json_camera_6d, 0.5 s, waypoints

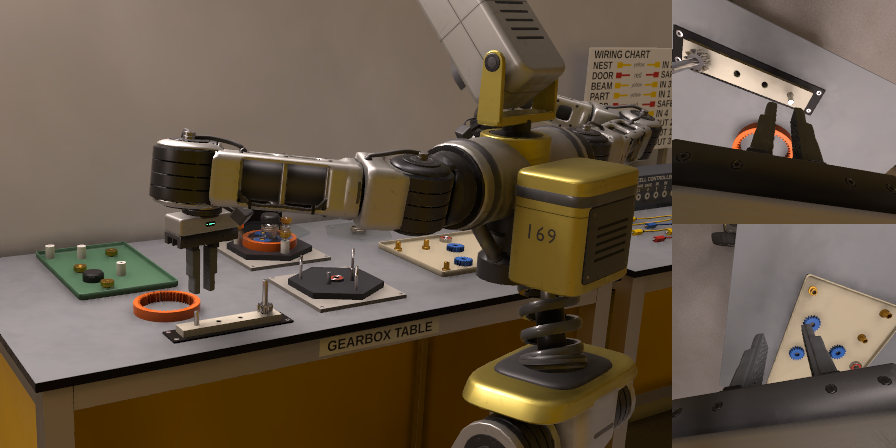R 291 -57 1824, -4 97 25, -89 -15 44, 40. L -219 98 1491, -4 97 25, -74 14 -66, 18. Base. Camera 1409, 4 -97 -25
{"right": {"position": [0.291, -0.057, 1.824], "rotation": [-0.463, 0.203, -0.863, -0.885, -0.149, 0.440], "gripper": 0.040}, "left": {"position": [-0.219, 0.098, 1.491], "rotation": [0.670, 0.211, -0.711, -0.741, 0.138, -0.657], "gripper": 0.018}, "base": [0.000, 0.000, 0.000]}

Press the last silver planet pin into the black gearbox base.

{"right": {"position": [0.290, -0.056, 1.824], "rotation": [-0.464, 0.211, -0.861, -0.885, -0.149, 0.440], "gripper": 0.040}, "left": {"position": [-0.227, 0.123, 1.491], "rotation": [0.672, 0.215, -0.709, -0.740, 0.142, -0.658], "gripper": 0.018}, "base": [0.000, 0.000, 0.000]}
